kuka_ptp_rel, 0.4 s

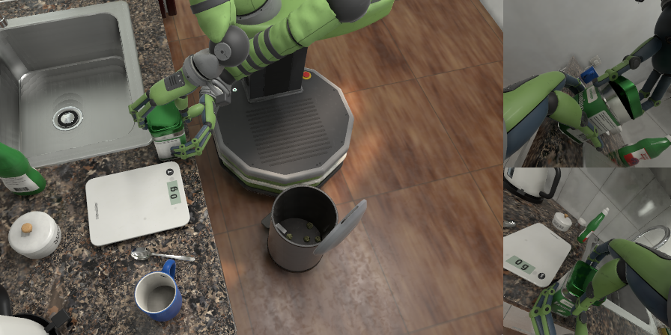R joints 8 15 1 126 102 -73 -49, 456 -472 1025, -12 -19 -97, 2 -98 19, 82, tips 15 -7 147, 23 90 144, 6 90 144. L joints -40 91 29 87 11 -82 44, 449 -482 954, 31 -95 0, -95 -31 0, 81, tips 15 8 144, 23 -88 144, 6 -88 145. Torso joints 506. Camera 1052 -443 1837, -46 13 -88, 26 97 1

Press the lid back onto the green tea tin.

R: PTP_REL {A1 -1.12, A2 0.63, A3 -0.23, A4 3.28, A5 -4.69, A6 -1.00, A7 8.38}
R: GRIP(69.1)
R: SET_thumb({thumb_x -0.7, thumb_y -0.9, thumb_z -0.6})
L: GRIP(66.2)
